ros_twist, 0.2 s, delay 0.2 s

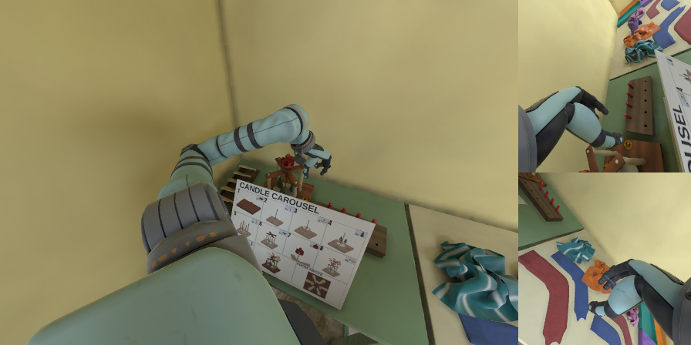R 482 -417 334, 9 -3 -100, 80 59 6, 32, tips 13 17 104, 20 61 105, 6 62 105. L 385 339 310, 0 -1 -100, -97 26 0, 27, tips 13 -10 105, 13 -62 105, 5 -37 62. Base. Head 61 41. Camera 53 74 678, 34 66 -67, 87 -48 -4

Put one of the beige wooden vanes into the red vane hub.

right_twist: {linear: {x: 0.000, y: 0.000, z: 0.000}, angular: {x: 0.00, y: 0.00, z: 0.00}}
right_gripper: {position: 0.032}
right_thumb: {thumb_x: 0.000, thumb_y: 0.000, thumb_z: 0.000}
right_index: {index_x: 0.000, index_y: 0.000, index_z: 0.000}
right_middle: {middle_x: 0.000, middle_y: 0.000, middle_z: 0.000}
left_twist: {linear: {x: -0.101, y: 0.181, z: -0.098}, angular: {x: -0.01, y: 0.02, z: 0.45}}
left_gripper: {position: 0.011}
left_thumb: {thumb_x: 0.000, thumb_y: 0.012, thumb_z: -0.004}
left_index: {index_x: 0.005, index_y: 0.026, index_z: -0.005}
left_middle: {middle_x: 0.000, middle_y: 0.000, middle_z: 0.000}
cmd_vel: {linear: {x: 0.000, y: 0.000}, angular: {z: 0.00}}
head: {pan: 0.00, tilt: 0.00}
